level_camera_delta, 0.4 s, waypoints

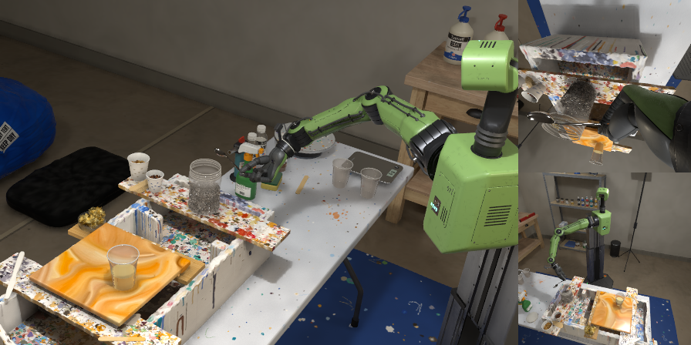R 41 1130 1869, -87 -4 -49, 3 99 -13, 0, tips 15 41 124, 17 51 125, 6 45 63, -10 43 55. Camera 1473, 4 52 86, 100 -8 0

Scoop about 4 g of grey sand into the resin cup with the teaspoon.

R443452454482511511501t506532483i507468480m500500500r500499501
